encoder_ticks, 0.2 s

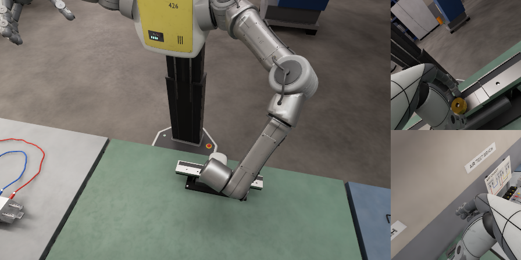R joints 104 68 -53 121 -109 92 -31, 561 -102 1511, 58 62 -53, 65 -74 -17, 104, tips 9 -10 133, 25 112 135, 7 113 135, -11 113 131. L joints 76 55 -114 74 -56 80 22, 510 329 959, -1 1 -100, 100 6 -1, 35, tips 14 -25 134, 25 -76 135, 6 -76 135, -12 -74 131. Torso joints 889. Camera 911 333 1727, -60 -16 -79, -27 96 2
3226,2827,1451,3421,810,3092,1694,104,9,-10,133,25,112,135,7,113,135,-11,113,131,2917,2676,750,2888,1414,2959,2304,35,14,-25,134,25,-76,135,6,-76,135,-12,-74,131,889

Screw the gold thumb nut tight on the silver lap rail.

3225,2827,1450,3423,809,3092,1696,104,9,-10,133,25,112,135,7,113,135,-11,113,131,2867,2745,779,2903,1547,2858,2485,34,14,-26,135,24,-75,135,6,-76,136,-12,-75,131,890
